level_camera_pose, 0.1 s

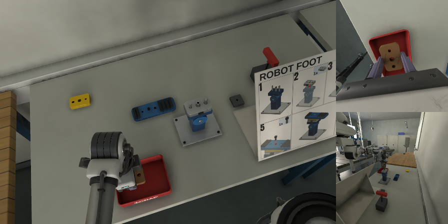R -161 708 202, 0 100 0, -24 0 97, 47. Base. Camera 785, -7 86 50, 100 8 0
R460677301500600500476500597047 B500500500

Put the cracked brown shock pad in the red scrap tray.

R461677300500600500476500597037
